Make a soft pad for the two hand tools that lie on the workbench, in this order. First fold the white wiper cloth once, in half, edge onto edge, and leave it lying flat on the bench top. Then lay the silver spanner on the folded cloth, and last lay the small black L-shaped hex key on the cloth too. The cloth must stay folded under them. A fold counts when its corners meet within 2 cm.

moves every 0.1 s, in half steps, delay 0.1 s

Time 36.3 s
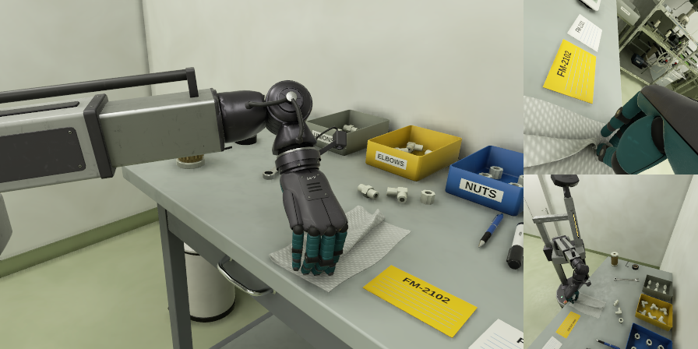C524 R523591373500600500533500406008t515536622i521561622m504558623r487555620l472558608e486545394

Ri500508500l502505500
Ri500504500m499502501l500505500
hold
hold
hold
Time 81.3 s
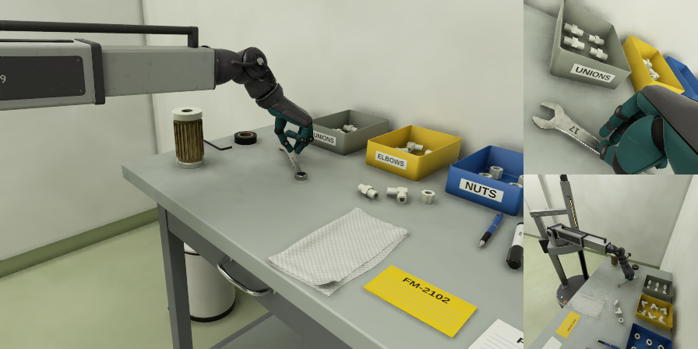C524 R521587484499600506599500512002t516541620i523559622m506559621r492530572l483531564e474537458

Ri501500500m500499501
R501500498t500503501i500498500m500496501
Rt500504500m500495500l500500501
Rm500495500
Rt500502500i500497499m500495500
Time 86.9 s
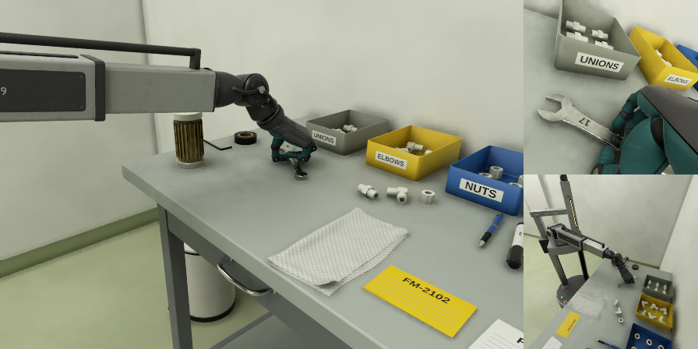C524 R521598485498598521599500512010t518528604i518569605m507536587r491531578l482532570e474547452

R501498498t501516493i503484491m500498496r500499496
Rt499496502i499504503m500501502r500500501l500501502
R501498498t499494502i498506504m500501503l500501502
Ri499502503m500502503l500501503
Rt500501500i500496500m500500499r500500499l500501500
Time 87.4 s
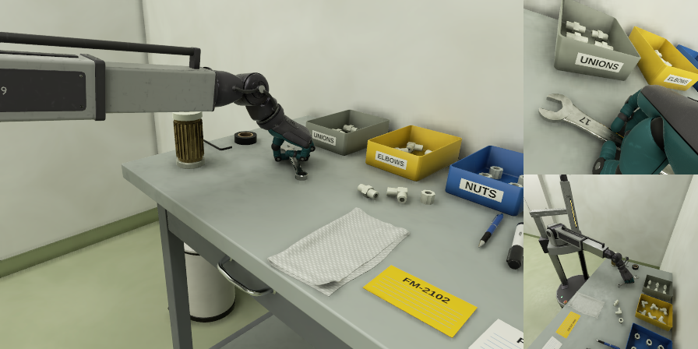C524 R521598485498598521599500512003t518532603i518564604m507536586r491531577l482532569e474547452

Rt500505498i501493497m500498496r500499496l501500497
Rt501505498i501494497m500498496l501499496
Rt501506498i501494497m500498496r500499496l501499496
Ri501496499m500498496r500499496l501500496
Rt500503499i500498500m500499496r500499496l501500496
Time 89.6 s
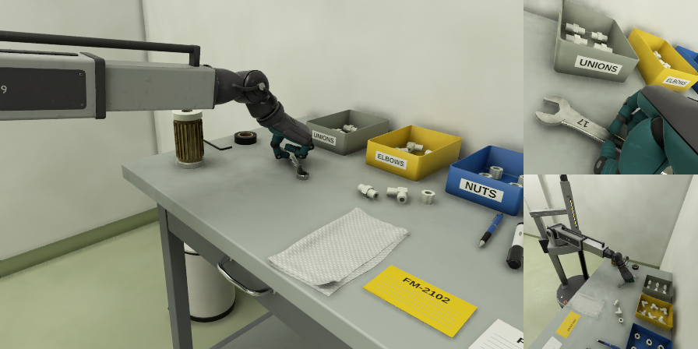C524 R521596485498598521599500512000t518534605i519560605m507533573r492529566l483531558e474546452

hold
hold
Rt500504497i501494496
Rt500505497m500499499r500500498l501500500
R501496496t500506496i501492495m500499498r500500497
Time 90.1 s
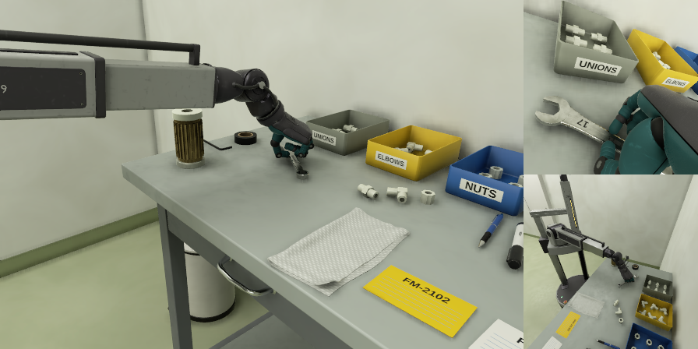C524 R521596485498598521599500512000t518534605i519560605m507533573r492529566l483531558e474545452

R502486494t500507495l500500499
R501474493t500508495i501491494m500500498
R504464490
R505462485l501500500
R505464476500502500500
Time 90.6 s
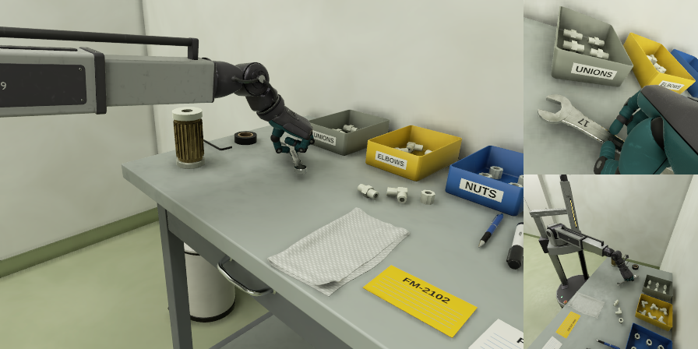C524 R521590483498598521599500512000t518534605i519560604m507532570r492529564l483531557e475540451

R507470464500506500500
R512480450500512500500
R515490434500518500500
R517496422500522500500
R517498417499522502500
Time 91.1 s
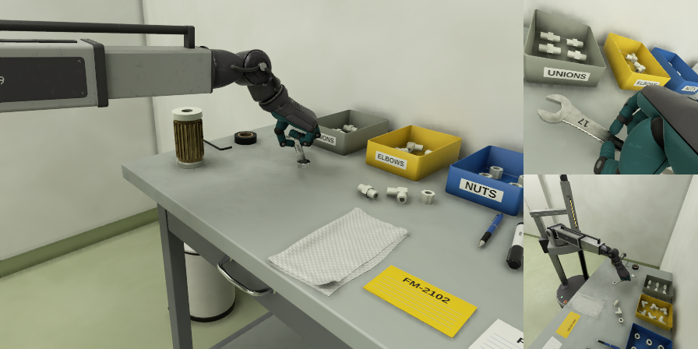C524 R523585471500598521600500502000t518534605i519560604m507533570r492529564l483531557e475536441

R519498414499524502500
R519498414500524500500
R519500414498522499500
R518500412498522499500
R519500414500524500500
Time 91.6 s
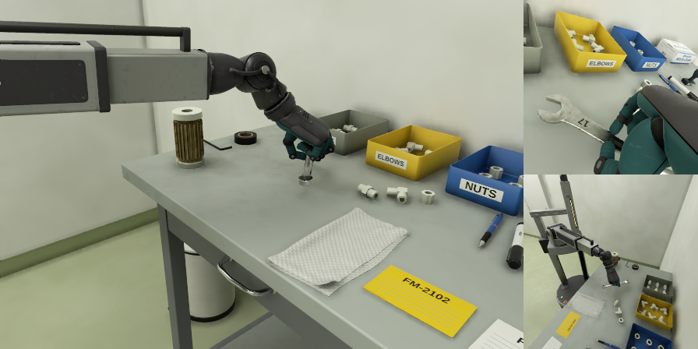C524 R528585449504598521598500481000t518534605i519560604m507533570r492529564l483531557e476536427

R519500414499524502500
R519500414499524502500
R519498414498522499500
R519498414498522499500
R519498414499524502500
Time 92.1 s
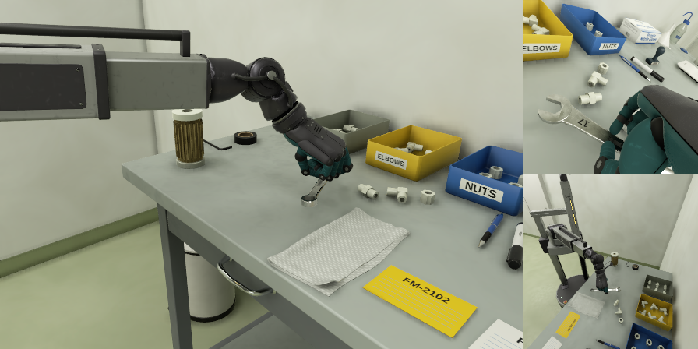C524 R533585426508598520592500461000t518534605i519559604m507533570r492529564l483531557e478536413

R519500414499524502500
R519500414500522500500
R518500415498522499500
R517500419498522499500
R515504428500520500500
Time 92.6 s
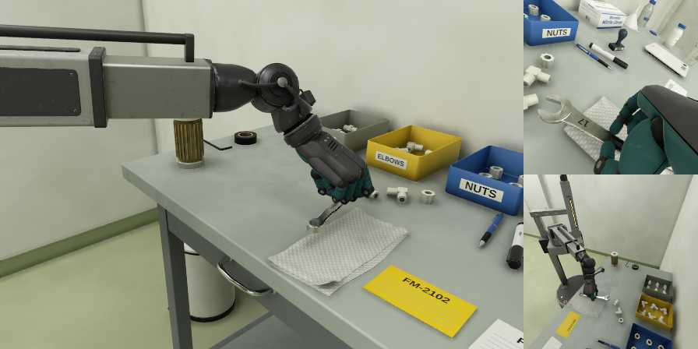C524 R537585406512598518583500445000t518534605i519559604m507533570r492529564l483531557e482536403

R514510438500516500500
R512518450
R510522458
R508522467
R505520473
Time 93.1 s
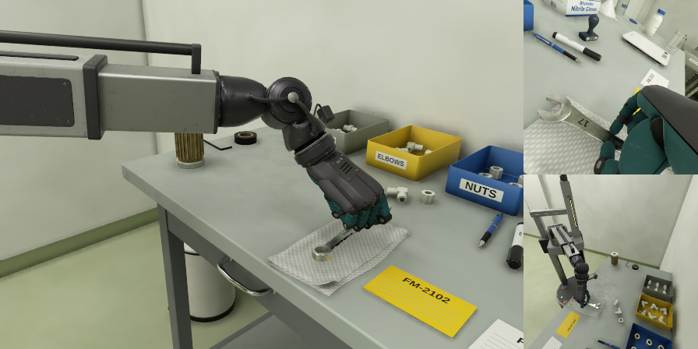C524 R540589390514598517577500436000t518534605i519559604m507533570r492529564l483531557e485540392

R503512484
R501504493
hold
hold
R501508498
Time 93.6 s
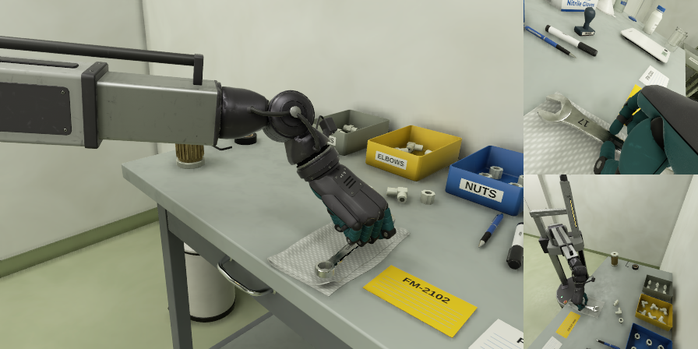C524 R541591387514598516577500436000t518534605i519559604m507533570r492529564l483531557e486542390

R501520498
R501526498
R500522497
R500512497
hold
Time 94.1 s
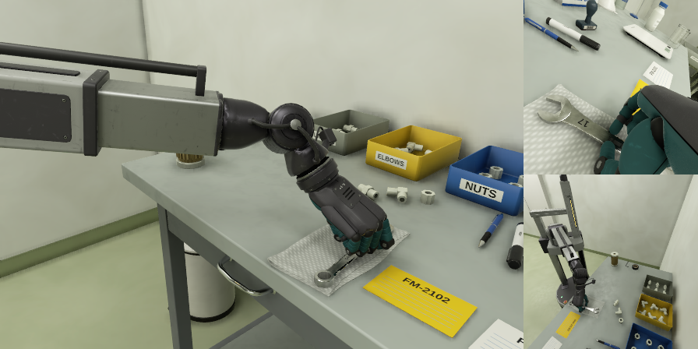C524 R541596387514598516577500436000t518534605i519560604m507533570r492529564l483531557e486545390

hold
R501504498t500504497i501495497
Rt500500501i500499500r500500499l500500499
Rt500499500i500501500r500500499l500500499
R501502498r500500501l500500501
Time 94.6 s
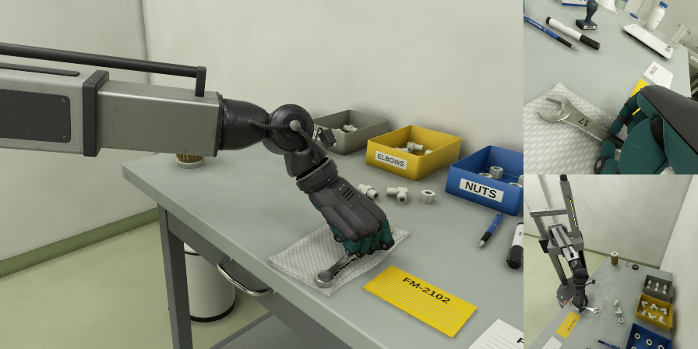C524 R541597387514598516577500436000t518533605i519560604m507533570r492529564l483531556e486546390

Rt500498500i500502501r500500501l500500501
Rt500498500
Rt500495501i499507502m500500501
Rt500494500i498510501m500501508r500500503l500500506
Rt499496499i498509501m499501511r500499506l500500509
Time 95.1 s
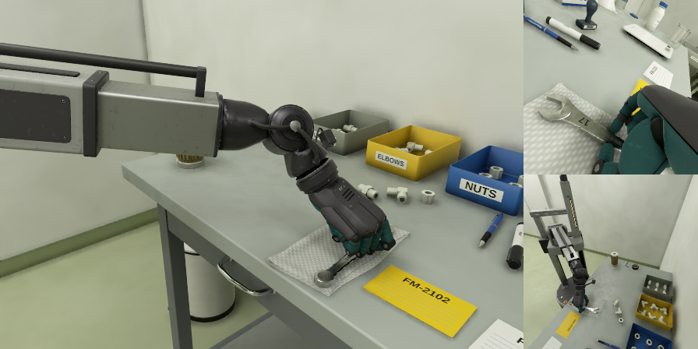C524 R541597388514598516577500436006t518528605i518566606m507533572r492529566l482531558e486546390

Ri499503500m499502511r499501509l500501510
Ri500499499m499503508l500501505
Rr499502505l500502504
Ri500498500m500501503l500501502
Ri500499500m500501503r500501503l500501502
Rr500501502
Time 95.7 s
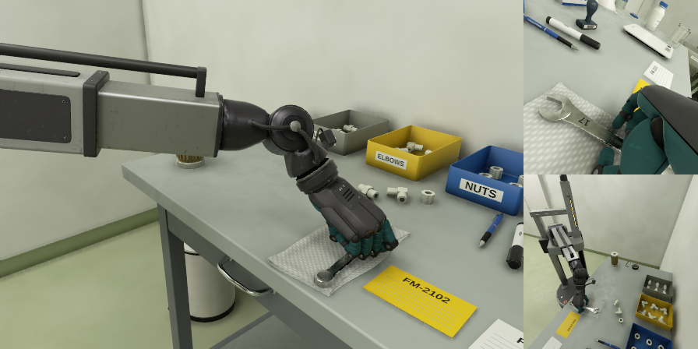C524 R541597388514598516577500436010t517527604i517569605m506535585r491531577l482532568e486546390

Rl501500501
Rl501500502
hold
R500488500
R500466500l500500501
R499444504
R495434512
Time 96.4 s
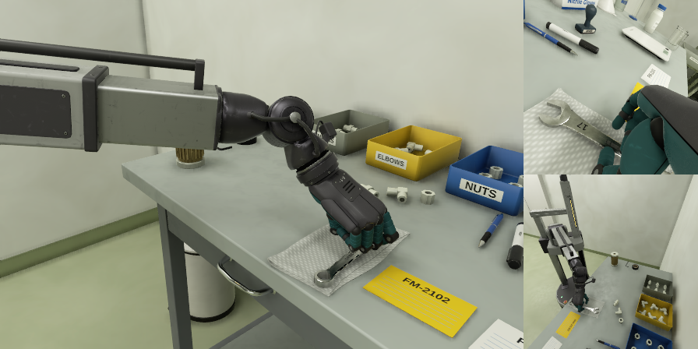C524 R541590388514598516577500436011t517527604i517569605m506536587r491532579l482532570e485541391

R489436528499496502500
R484446549496490502500
R477462573493482502500
R471478594492476503500
R468490604492474503500
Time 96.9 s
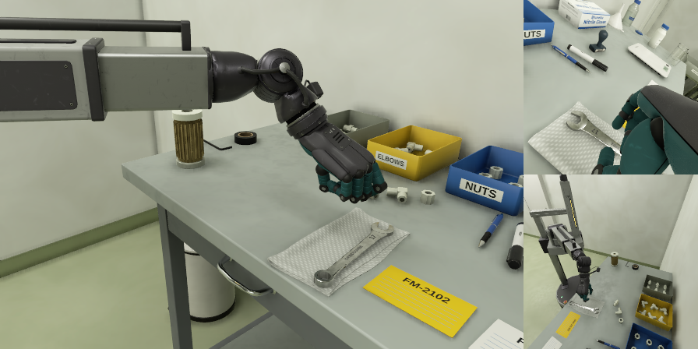C524 R535578403511599513584498445011t517527604i517569605m506536587r491532579l482532570e481530403

R468494607492474503500
R467494606492474503500
R467494606492474503500
R465492607493474505500
R467492609493474505500
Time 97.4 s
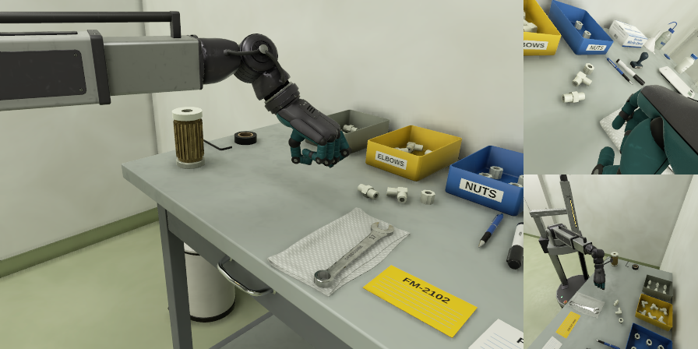C524 R526576432506600506594497466011t517527604i517569605m506536587r491532579l482532570e474528424

R467494606492474503500
R467496606492474503500
R465494607493474505500
R464496606495474503500
R459498602495474503500
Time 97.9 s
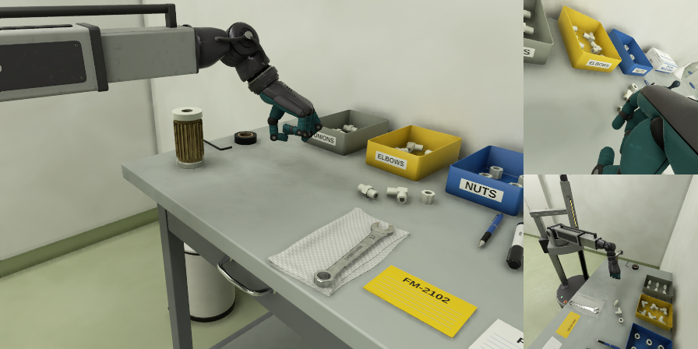C524 R517575461502600499599498489011t517527604i517569605m506536587r491532579l482532570e467526446

R455500601492474503500
R451502600492474503500
R446504599493474502500
R439506595493474499500
R433510590493476499500
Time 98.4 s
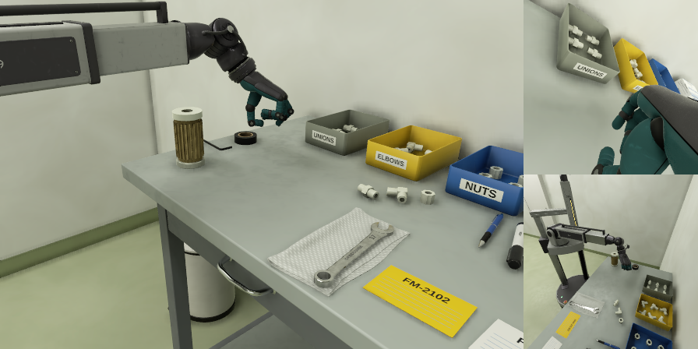C524 R505575485501600492599499510011t517527604i517569605m506536587r491532579l482532570e460526462

R430512585493476499500
R428514583493476499500
R426520576493476499500
R425526562494478500500
R430534538497484500500
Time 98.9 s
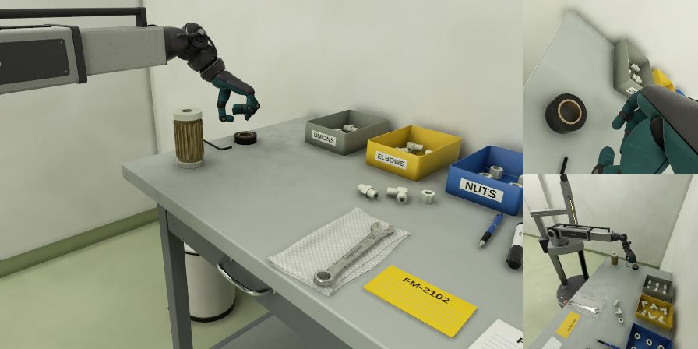C524 R486580507506599485595499531011t517527604i517569605m506536587r491532579l482532570e444530480

R437544512
R448546492
R459540483
R475528486
R490512494
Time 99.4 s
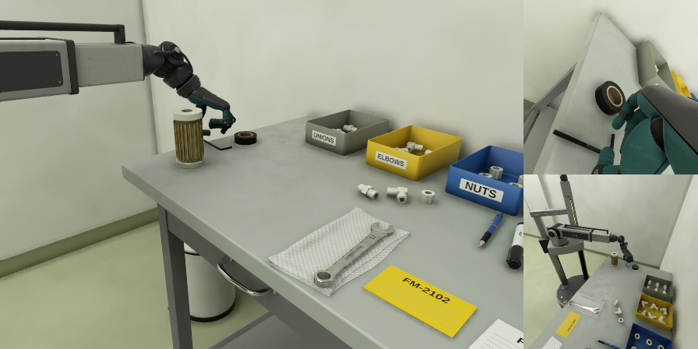C524 R471591508507599484593499536011t517527604i517569605m506536587r491532579l482532570e430540481

hold
hold
R503500497
hold
hold
R503500497
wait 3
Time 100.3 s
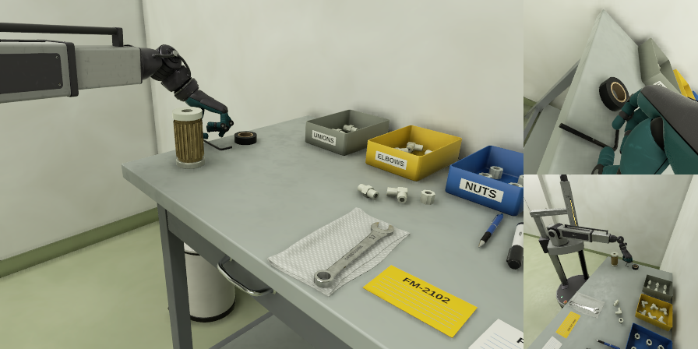C524 R471592508506599484593500536011t517527604i517569605m506536587r491532579l482532570e430540481

R501514498t500502500
R501528498t501505498i501495498m500500499r500499498l500500499
R501532498t500501500i500499500m500501500r500500499l500500501
R501526498t500502499i500497499m500501500l500500501
R501516498t501507498i501493497m500499497r500499496l501499498
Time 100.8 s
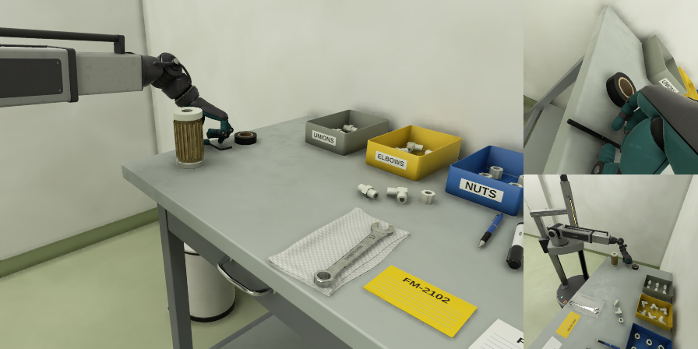C524 R471598508506599484593500536007t517529603i518566604m506537586r491531578l482532570e430545481

Rt500499500i500500501m500500501r500500499l500500501
R501504498t501503499i501496499m500499499r500499498l501500499
Rt500496502i499504503m500501502r500500501l500501502
Rt500499501i500501502r500500501
Rt500502501i500498502
Rt500504501
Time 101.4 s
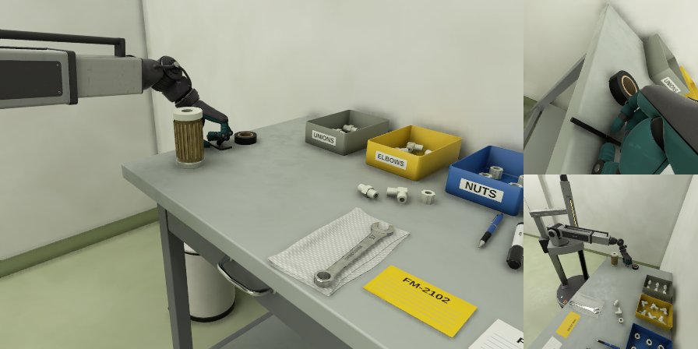C524 R471598508507599485593499536003t518532604i519562603m506536586r491531578l482532570e430545481

Rt500504500i500497501
Rt499504500i500497500
Rt500503500i501496500
Rt500503500
Rt500503500i500497500
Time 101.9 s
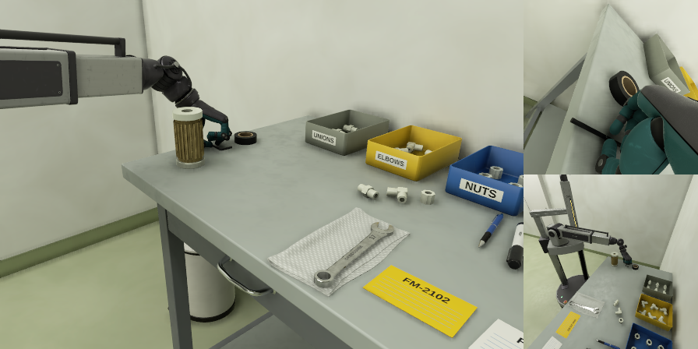C524 R471598508507599485593499536000t517537604i520557603m506537587r491531578l482532570e430545481

Ri500497500
Rt500503501i500497500
Rt501500501i500501501
Rt501500499i500499499m500499499r500500498l501500499
Rt501501498i501497498m500498496r500499496l501499496
Rl502499496
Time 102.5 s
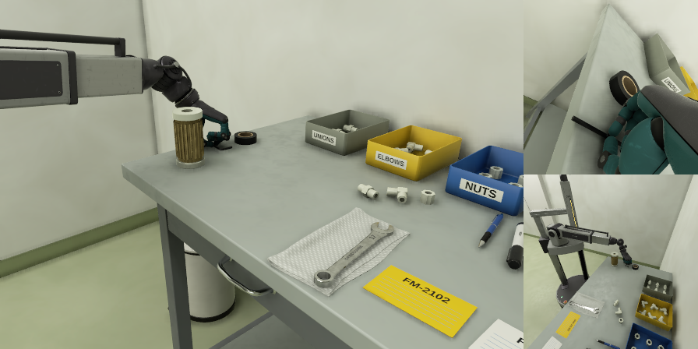C524 R471598508506599485593500536000t517539603i520555602m506536585r491531577l482532569e430546481

Rt500503499m500498496r500499496l502499496
Rm500498496r500499496l502500496
Rm500498496r500499496l501499496
Rm500499496r500499496l501499496
R501498498i500497499m501499496r500499496l500500497
Rm501499496r500499496
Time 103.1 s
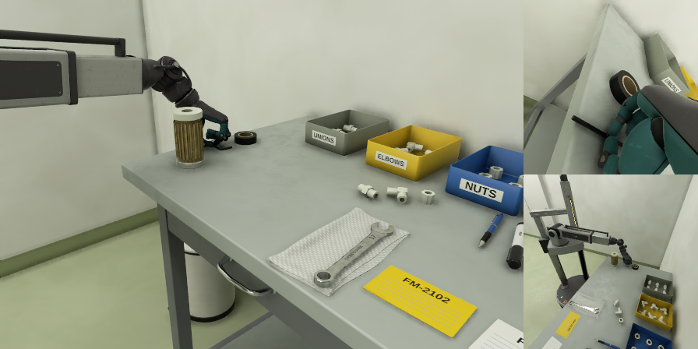C524 R471598508506599484593500536000t517540603i520555602m506533578r492529571l484530561e430546481

R501496498
R503494497t501503499i500497499m500500497r500500497l500500499
R503490497
R501490498
R501488498i500498499r500501498l501500501
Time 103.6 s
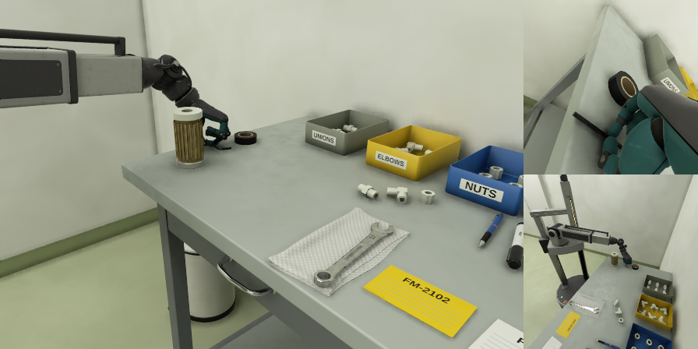C524 R471597508506599484593500536000t518539604i520553602m507532574r492529568l483531559e430545481

R501486498t500502499m500501502r500501500l501500503
R501482498i500499500m500501503r500501501l500500504
R501482498t500503499m500501503
Rm499500503r500500501l500501503
R503496497
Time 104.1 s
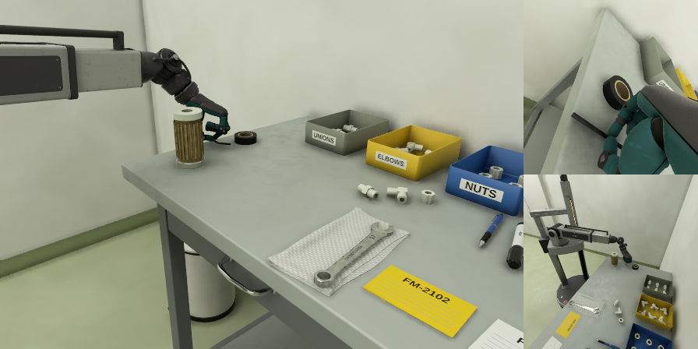C524 R471593508506599484593500536000t517540604i520554603m507533576r492530569l483531561e430541481

R503498497
hold
hold
hold
R501498498
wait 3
R514484502
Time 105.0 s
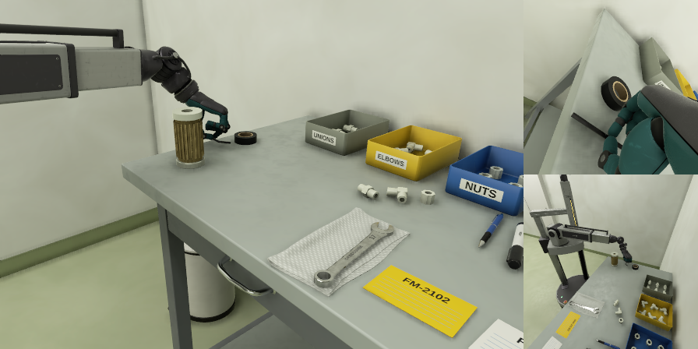C524 R471593508506599484593500536000t517540604i520554603m506533578r492530570l483531563e430541481

R529468506
R541458504
R549456498
R557460483500510500500
R564470463500520500500
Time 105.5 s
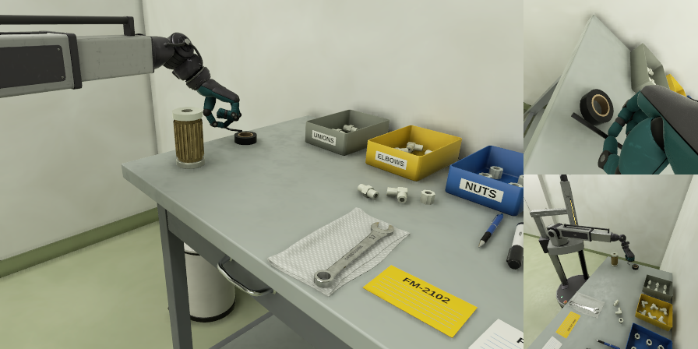C524 R481583508506599484594500534000t517540604i520554603m506533578r492530570l483531563e439533482

R572480444500526500500i500498498
R577486426500532500500
R578490419498534499500
R576490415498536499500
R572492411498536499500t500503498
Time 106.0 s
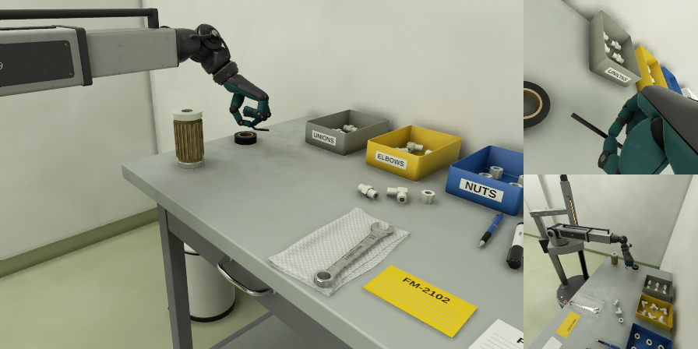C524 R500579490501599483600500506000t517540604i520554602m506533578r492530570l483531563e455530474

R565494406500536500500i500497499m500500499r499500498l501500500
R557498401500534500500m500500498r500500497l501500499
R549500397498534499500t501504497i501497498m500500497r500500496
R542502393498534499500m500500497l501500498
R536504391498534499500r500500496
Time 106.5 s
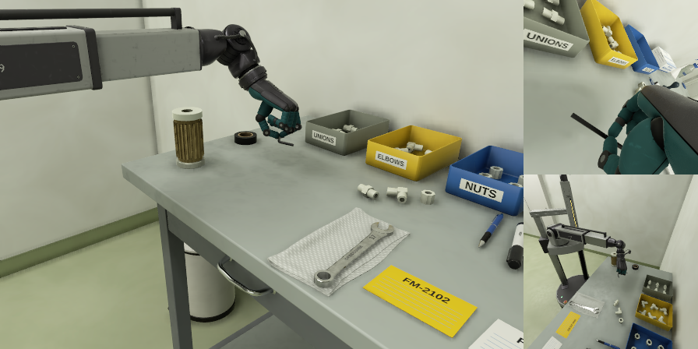C524 R514579464496599484597500475000t518540604i520553602m506533575r492530568l483531561e469529459

R532506390497532500500m500500498
R528508392499532502500
R526508390500532500500
R525508389498532499500
R523508388497534500500
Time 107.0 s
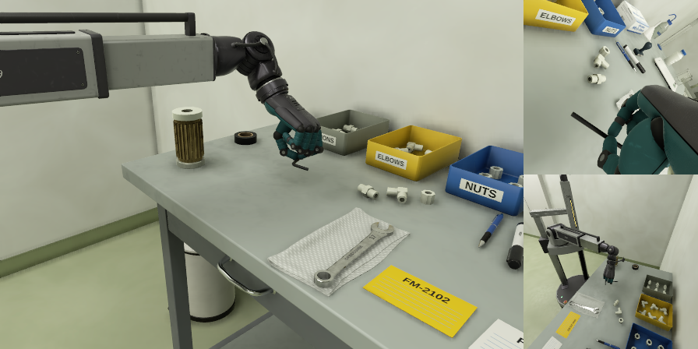C524 R520581435491599486585500448000t518540604i520553602m506533573r492530566l483531559e478531441

R525508389499534502500
R525508389499534502500
R525508392498532499500
R523512401498530499500
R521516415499526502500
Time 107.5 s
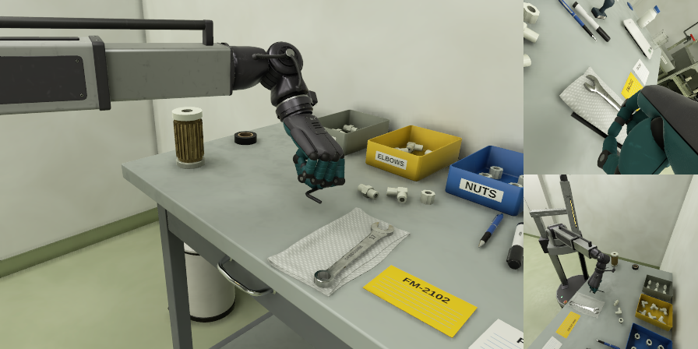C524 R526583407487599489566500425000t518540604i520553602m506533573r492530566l483531559e488533422

R521524433499516502500
R518530449
R514534462498502499500
R512530474t500504497i500498499
R507518485t499503498i499499500m500500501r499500500l501500502
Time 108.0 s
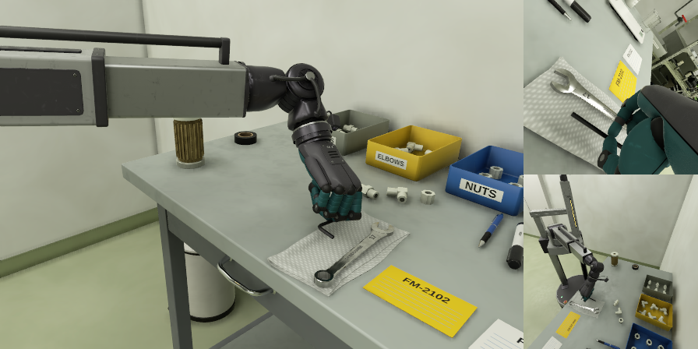C524 R530590396486598490560500420000t518540604i520553602m506533573r492530566l483531559e493538413

Rm500500503r499500501l501500503
R501500498i500499500m500500504r499500502
R501500498l501500503
R501502498
R500510497
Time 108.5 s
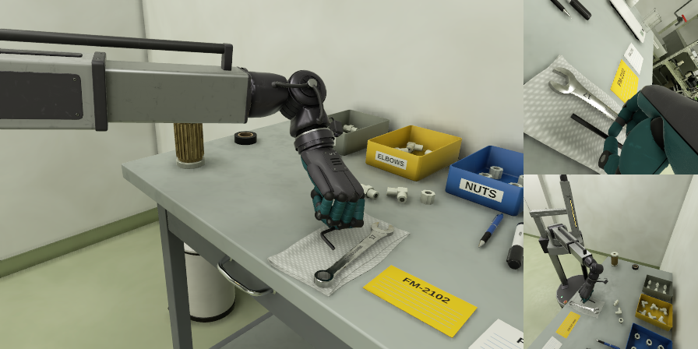C524 R530592394486599489560500420000t517540604i520554603m506533577r492530569l483531562e494541412

R500518497
R501524498
R501522498
R501514498
Rt501502499i501497498m500501501r499500500
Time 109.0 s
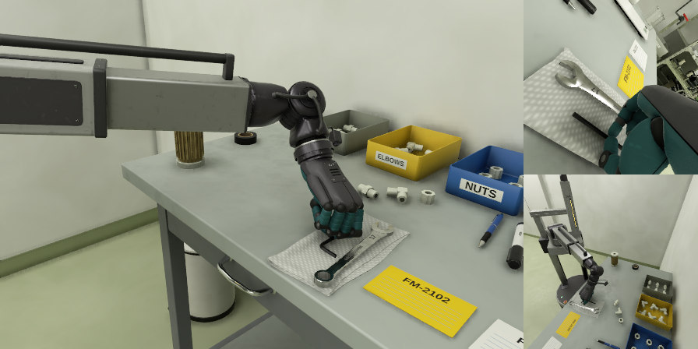C524 R531597395486599489560500420000t517541603i520554603m506533577r492530569l483531562e494545412

hold
hold
Ri500498499r500500499
Rl500501501
Rt500499500i499501500m500500502r500500501l500500502
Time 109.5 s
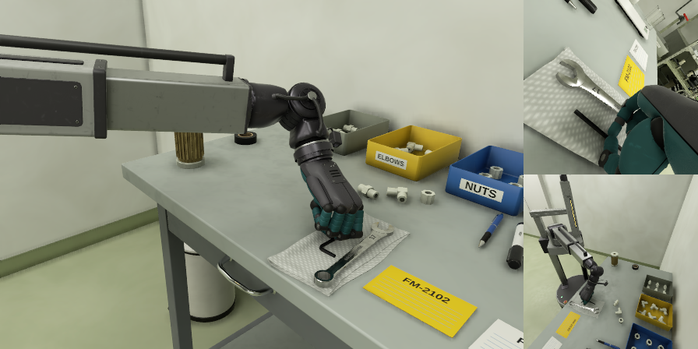C524 R531597395486599489560500420000t517541603i520553602m506534578r492530570l482531563e494545412

Rt500494501i499507502m500501503r500501503l501500504
Rt499491501i498511502m500503505r500502505l501500505
Rt500492502m500503505r500502504l500501504
Ri499505501m500501503r500501503
Rt501498500m500500502l500501502
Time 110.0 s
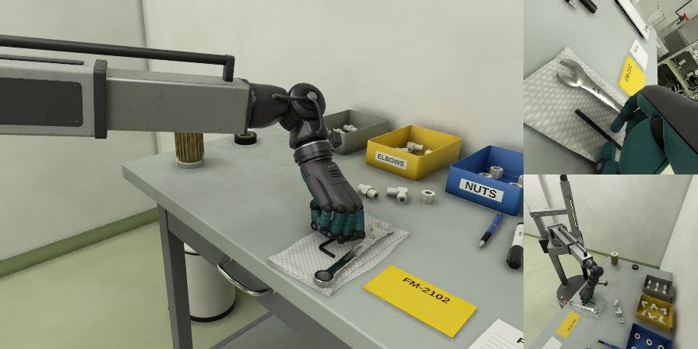C524 R531597395486599489560500420003t517532605i518563604m507537584r492532576l482531568e494545412

Rr500500502l500501502
Rm500500502l500501502
Rl500501502
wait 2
R500496497
R500480497
R501462498
R497446503
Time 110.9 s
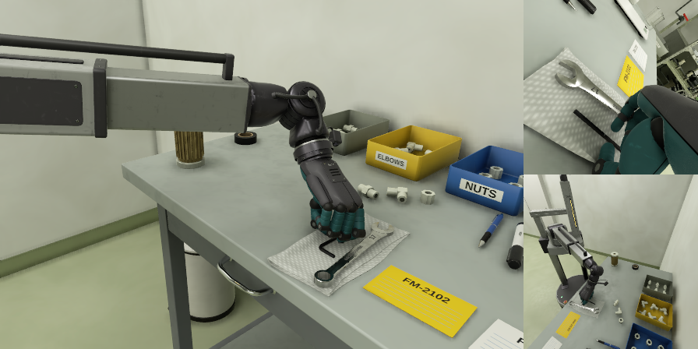C524 R530594394486599489560500420004t518531604i518564605m507536586r492532578l482532570e494541412

R491438508
R477438520
R464438535
R454438547
R449440553
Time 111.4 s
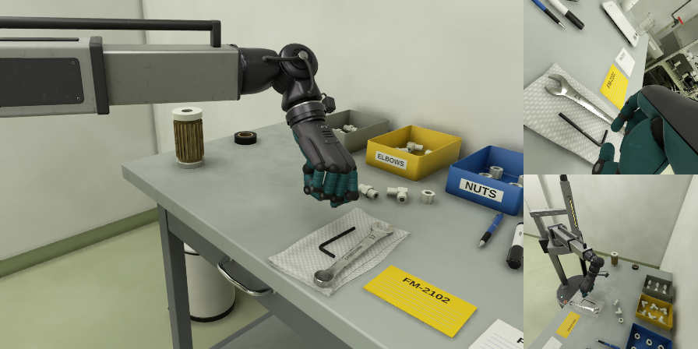C524 R525578401487599489560500420004t518531604i518564605m507536586r492532578l482532570e487528418

R449444553
R453450549
R463460537
R475472526
R487486512
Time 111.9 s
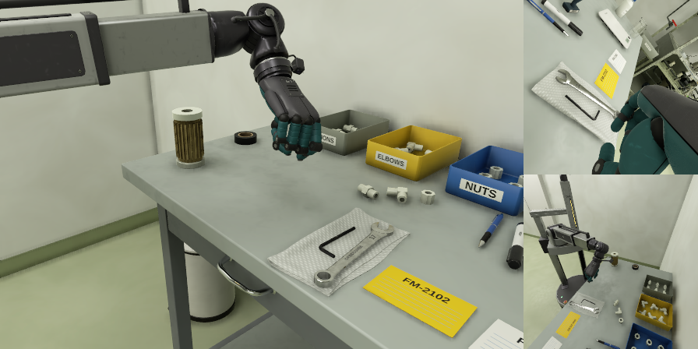C524 R513565413487599489560499420004t518531604i518564605m507536586r492532578l482532570e477518428

hold
hold
hold
hold
hold
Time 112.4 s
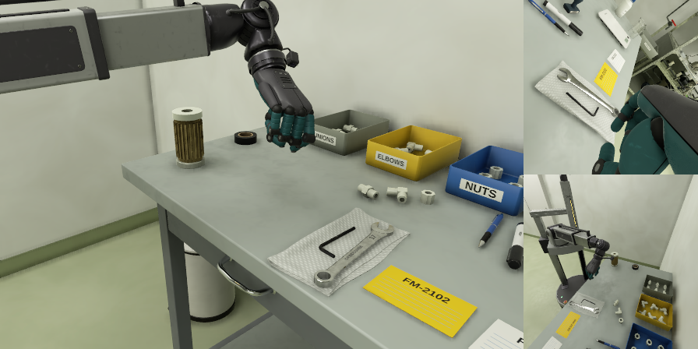C524 R511564414486599490560500420004t518531604i518564605m507536586r492532578l482532570e476517428

hold
hold
hold
hold
hold
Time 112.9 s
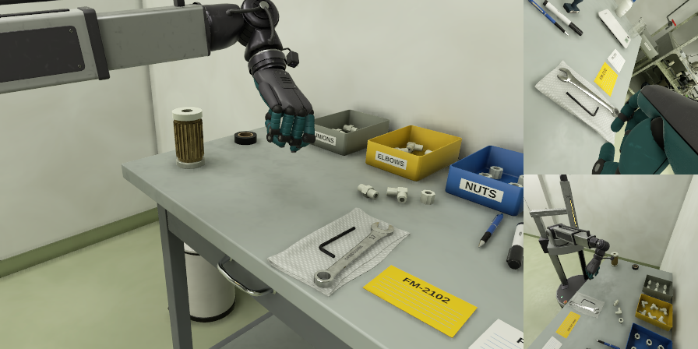C524 R511564414486599490560500420004t518531604i518564605m507536586r492532578l482532570e476517428

done
